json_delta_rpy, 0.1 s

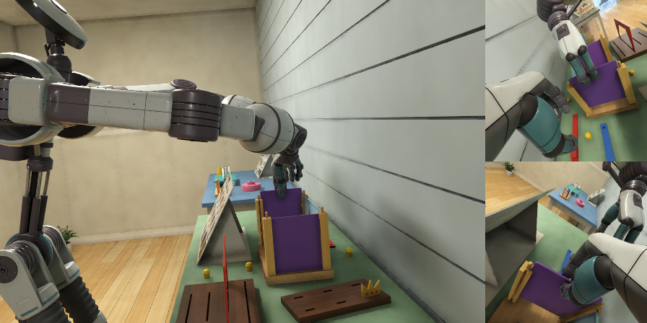R 733 138 973, -3 5 -100, 0 100 5, 0, tips 21 48 153, 30 67 154, 6 68 154. L 795 296 1004, 4 -13 -99, -30 94 -14, 44, tips 21 -25 153, 29 -90 154, 6 -90 154. Base. Camera 555 -1224 1252, 4 99 -11, 100 -5 -9

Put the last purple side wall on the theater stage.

{"right": {"position": {"x": 0.1, "y": 0.0, "z": -2.1}}}
